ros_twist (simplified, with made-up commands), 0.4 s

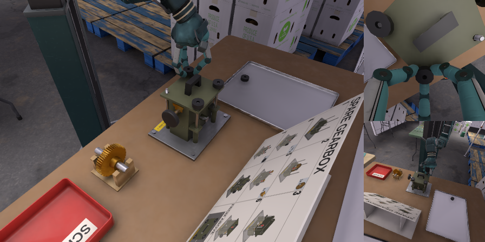R 263 -286 164, 0 0 -100, -92 39 1, 23, tips 0 -20 151, 17 10 151, -17 10 151. Base. Camera 120 -893 571, 14 69 -70, 98 -19 1

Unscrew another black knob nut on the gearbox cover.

twist: {linear: {x: 0.001, y: 0.001, z: 0.000}, angular: {x: -0.01, y: 0.00, z: 1.37}}
gripper: {position: 0.034}
thumb: {thumb_x: 0.000, thumb_y: 0.000, thumb_z: 0.000}
index: {index_x: -0.003, index_y: -0.001, index_z: -0.004}
middle: {middle_x: 0.003, middle_y: -0.001, middle_z: -0.004}
cmd_vel: {linear: {x: 0.000, y: 0.000}, angular: {z: 0.000}}
